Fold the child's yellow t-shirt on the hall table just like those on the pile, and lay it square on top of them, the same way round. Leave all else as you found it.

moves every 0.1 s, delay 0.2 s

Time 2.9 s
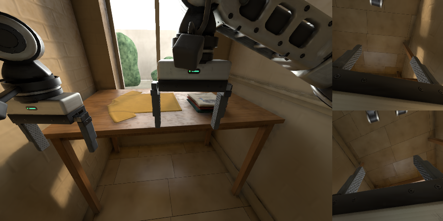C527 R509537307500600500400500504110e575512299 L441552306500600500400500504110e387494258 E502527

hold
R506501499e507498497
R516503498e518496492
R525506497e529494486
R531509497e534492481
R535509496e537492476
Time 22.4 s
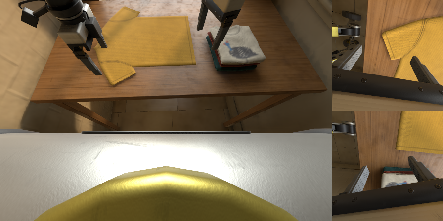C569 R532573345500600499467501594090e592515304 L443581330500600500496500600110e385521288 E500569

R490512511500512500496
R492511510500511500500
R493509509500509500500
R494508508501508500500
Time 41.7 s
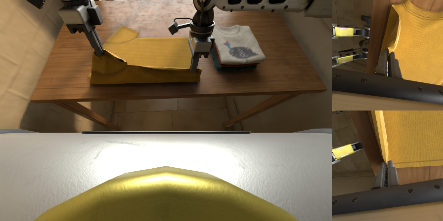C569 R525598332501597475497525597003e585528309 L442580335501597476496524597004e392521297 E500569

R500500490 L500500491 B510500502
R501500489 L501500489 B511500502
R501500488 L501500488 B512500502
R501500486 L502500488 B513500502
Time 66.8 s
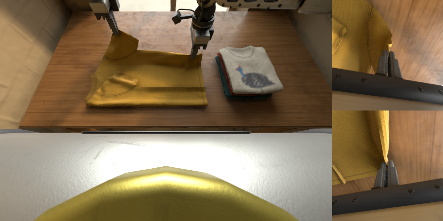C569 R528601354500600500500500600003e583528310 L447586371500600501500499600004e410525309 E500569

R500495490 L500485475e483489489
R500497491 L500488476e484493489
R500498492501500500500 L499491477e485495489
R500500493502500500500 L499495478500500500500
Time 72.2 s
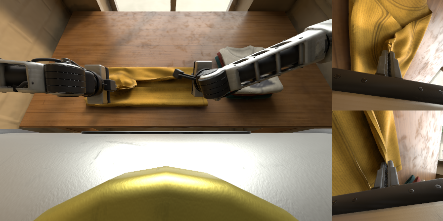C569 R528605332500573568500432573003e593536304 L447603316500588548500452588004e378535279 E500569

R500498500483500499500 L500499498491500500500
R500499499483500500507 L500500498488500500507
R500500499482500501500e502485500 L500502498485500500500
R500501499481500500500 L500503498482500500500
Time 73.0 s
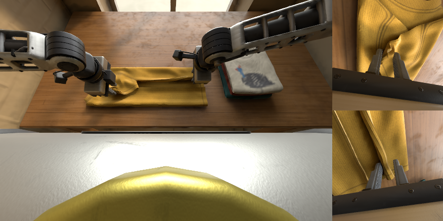C569 R528605331501595531500469595026e594526304 L447604314500599517500483599026e381531283 E500569

R500502492481500500500 L500501487482500500500
R500501491481500500500 L500500486483500500500
R500500490481500500500 L499499486485500500500
R499499489482500500500 L500498487488500500500
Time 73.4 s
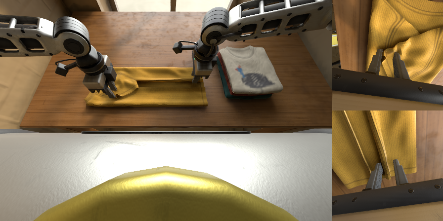C569 R528606329500600504500496600026e592526305 L447604310500599489500511599026e383529287 E500569

R500499488483500500500 L500496487493500500500
R500497488486500500503 L499493488497500500503
R500493488492500500500 L499487492501500500500
R500488488499500500503 L500481497505500500503
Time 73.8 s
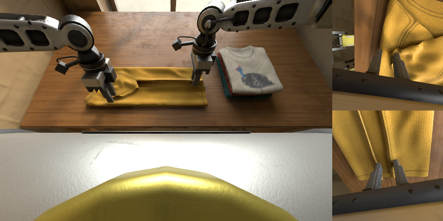C569 R528606324500597477500523597026e590529307 L447604304500596472501528596026e385530289 E500569

R500479488507500500500 L501475503509500500500
R500472488514500500504e513474491 L501473508512500500504
R500466489517500500500e514472489 L500474515513500500500e497485494
R500467489516501500500e512476489 L499477519512500500500
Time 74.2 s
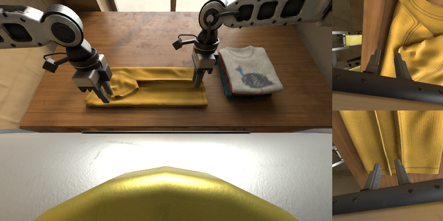C569 R528600319500597474500526597032e591527306 L446596302500598478501522598032e382527285 E500569

R500479493510501500500 L500486513508500500500
L500496505
hold
hold
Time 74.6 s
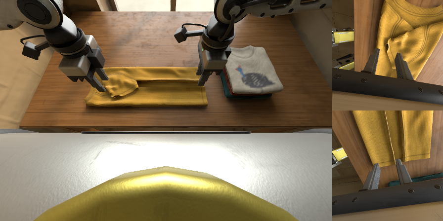C569 R528588315500600496501504600036e596517302 L446586309500600495501505600036e381522283 E500569

R501500499501502500500 L505499503500503500500
R502500498501505500504 L510499507501507500500
R502500497502508500500 L513499509501509500500
R502501497502509500497 L514498509501510499505
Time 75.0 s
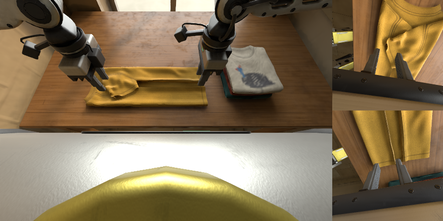C569 R528588314500600496502504600036e597517302 L447586309500600495502505600036e381522284 E500569

R502501496502510500500 L515498510501511499500
R503501495502510500500 L517498511501511499496
R503501495503511500500 L518499512501512500500
R503501495503512500500 L519499513501513500500
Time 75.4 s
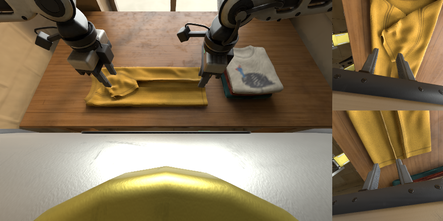C569 R529588313500600499515501599037e598516301 L453585313500600497517503599041e386521290 E500569

R503501495502512500500 L520499514501514500508
R503501495502513500500 L521499514502514499500
R503501495503514500505 L523499512502514499500
R503501495503514501500 L524500512501514500500
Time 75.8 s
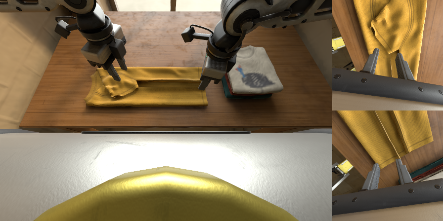C569 R530588311500600503531497595037e600516299 L461585319500600498535502594038e393521298 E500569

R503501495503514501500 L526500512501515500500e525498517
R503501495503514501497 L527500512501515500500e526497516
R502502496503515501500 L526500511501515500504e524499514
R502502496503515502500 L525500511500515499500e523500512
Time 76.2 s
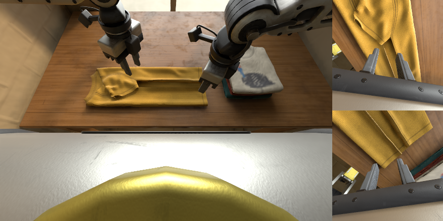C569 R531589309500600507550494586042e601517298 L471585324500600499554501584039e403521305 E500569

R502502496503515502500 L526500512500516499497
R502502497503515502500e500499499 L528500512500516500500
R501502497502515502500 L529501511500516500500
R501502497502515502504 L529502511501515500500
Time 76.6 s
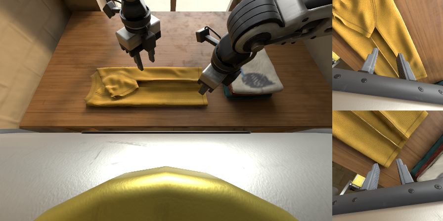C569 R532589307500599512568491572039e602518297 L483585329500600500572500569040e414520310 E500569

R501503497503515502500 L528503511501515500500
R502503498503515502500 L529502511500515500500
R502504498502515503500 L529502510500515499505
R501504498502514503500 L529503509501514499500
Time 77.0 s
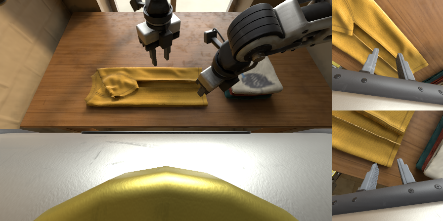C569 R533591306500599516583491555043e603519297 L495586334499600500586500551040e426522315 E500569

R501504498503513502500 L528504507501513500496
R501504499503513502503 L528504505500512500500
R501505499502513503500 L527505503500511500500
R501505499501513503496 L526506502500511500500
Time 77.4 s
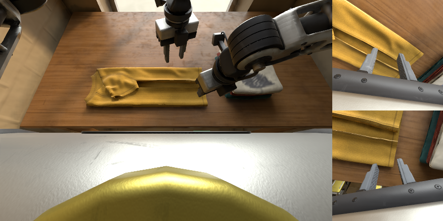C569 R533593305500598519593493536043e603521297 L507587337500600500595500531041e439524316 E500569

R501505498501512503500e500503500 L525507501501510499500e525502497
R501504499502511502500 L525507500501509499500
R501504500502510502500 L524508500500508500500
R501504500502509502500 L523509500500507500500
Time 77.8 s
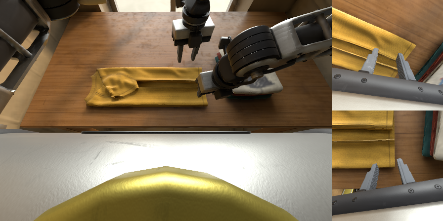C569 R534595304500598522598496517042e604523297 L519590338500600500599500516041e451526316 E500569

R501504500501508502500 L521510501500506500500
R500503499501507502500 L519510500500505500500
R500502500 L517509500501504499500
L514507500501504499500
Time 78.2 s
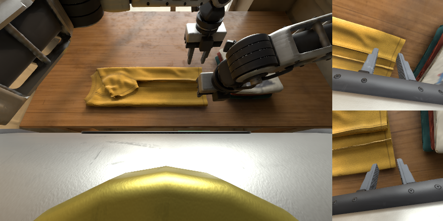C569 R534596304500597524600499503042e604525297 L529593338500600500600500505041e461529314 E500569

L508504501
hold
hold
hold
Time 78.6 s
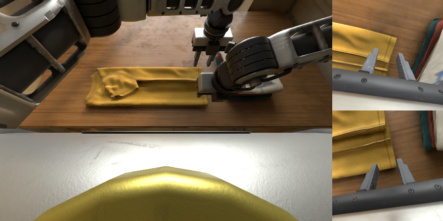C569 R534597304500597525600500500042e604526297 L534596338500600500600500499041e468531312 E500569

R500504500500500501500 L500504500500500501500
R500508501 L500509500
R501512501500500502500 L501513499500500502500
R500513501500500502500 L500515500500500503500
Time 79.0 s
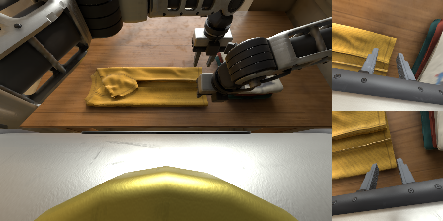C569 R534598304499597525600501500042e604526297 L534597339499600500600501499041e468532312 E500569

R500514501500500503500 L500515500500500503500
R500515502500500503500 L500515501500500502500
R501514502 L501513500500500502500
R500510502500500501500 L501510500
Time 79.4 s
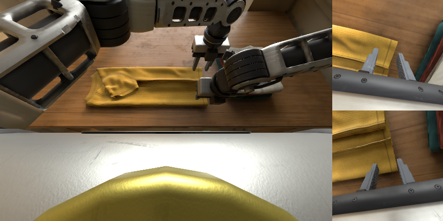C569 R534603305496597525600504500042e605530295 L535604338496600500600504499041e471535310 E500569

R500506500500500501500 L500506500
Re499499500
R500500500
hold
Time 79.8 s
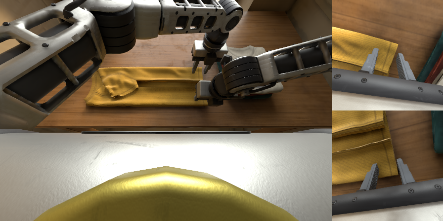C569 R535607305495597525600506500042e606533294 L535607339494600500600506499041e474538309 E500569

hold
hold
R500504500 L500504500
R500508500 L500508500
R500507499 L500507500
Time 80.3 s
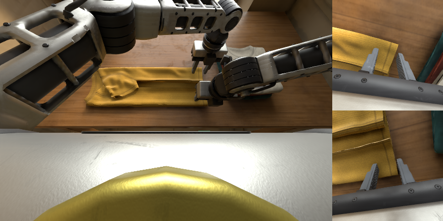C569 R534607305495597525600506500042e606532294 L535608339494600500600506499041e473538309 E500569

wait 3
L500502500
L500503500
hold
hold
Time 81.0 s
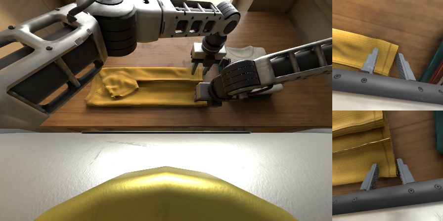C569 R534609305494597525600506500042e606533295 L535610339494600500600506500041e474539309 E500569

R500502500500500499495 L500503500500500500495
R499502500500500499490 L500503499500500499490
hold
R500503500499500498494 L500503499500500498494
hold
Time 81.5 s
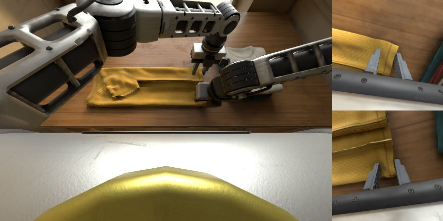C569 R534609305495597525600506500032e606534295 L534610339494600501600506500032e474539309 E500569

R500503500499500498495 L499503500499500499495
L499503500499500499500
R501503500500501498493 L499504500499500498493
R500503500
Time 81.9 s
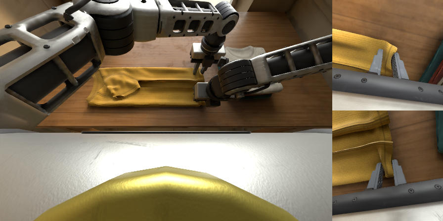C569 R533609306496597525600504500022e604534296 L534609339496600500600504499022e472539310 E500569

R500504500499500498494 L500504499500500498494
hold
R501503500499500498496 L500504500500500499496
L499504500499500499500
